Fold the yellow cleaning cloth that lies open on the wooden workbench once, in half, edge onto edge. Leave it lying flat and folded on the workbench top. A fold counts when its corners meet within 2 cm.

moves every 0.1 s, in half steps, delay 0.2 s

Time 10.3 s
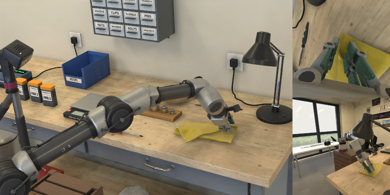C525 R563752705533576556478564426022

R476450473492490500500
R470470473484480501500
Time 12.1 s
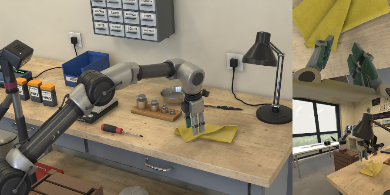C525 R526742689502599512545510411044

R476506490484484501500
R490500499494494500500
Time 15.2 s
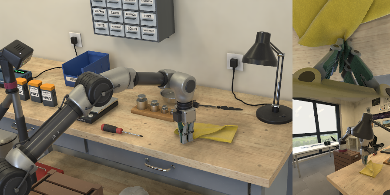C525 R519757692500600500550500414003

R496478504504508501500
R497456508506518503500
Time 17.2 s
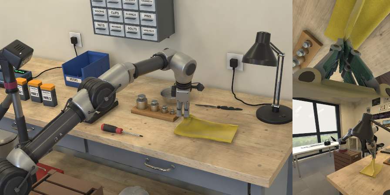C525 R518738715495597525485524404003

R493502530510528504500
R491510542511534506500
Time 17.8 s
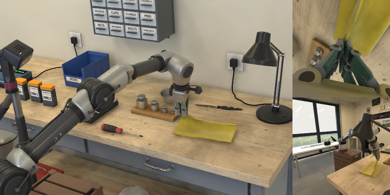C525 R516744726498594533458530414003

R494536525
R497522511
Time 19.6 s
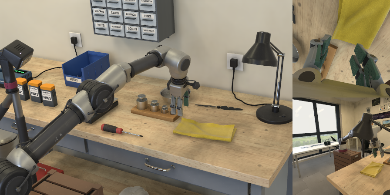C525 R515733722500597524454521414062

R483452424477496500500
R482458417479496499540
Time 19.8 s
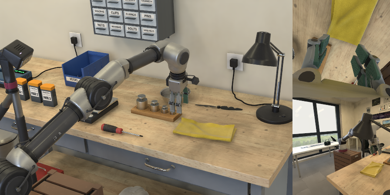C525 R514727714500599515456513411063

R477464409479498499540
R479470411480498500520
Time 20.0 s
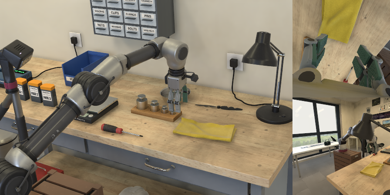C525 R512724707500600509457508410092

R486482443486498500500
R493492479
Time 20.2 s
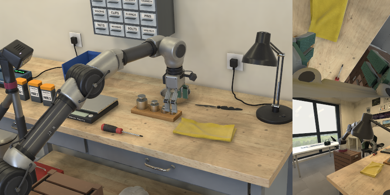C525 R511721698500600503458503409112

hold
hold
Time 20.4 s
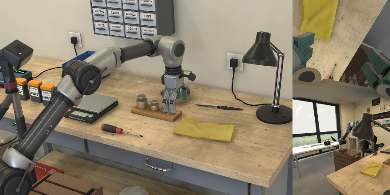C525 R510720695500600500458500409112

hold
hold
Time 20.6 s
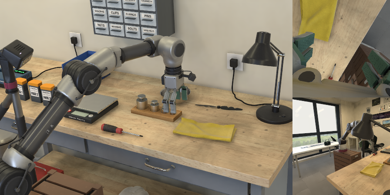C525 R510720695500600500458500409112

hold
hold
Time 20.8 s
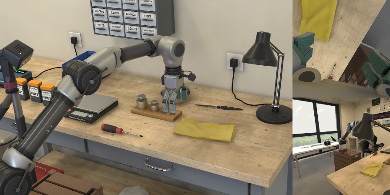C525 R510720695500600500458500409112

hold
hold
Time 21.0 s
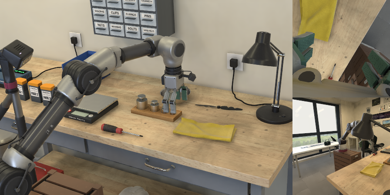C525 R510720695500600500458500409112

hold
hold
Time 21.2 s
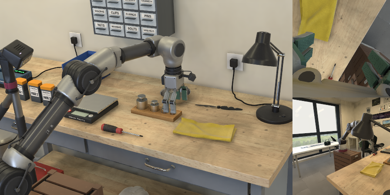C525 R510720695500600500458500409112

done
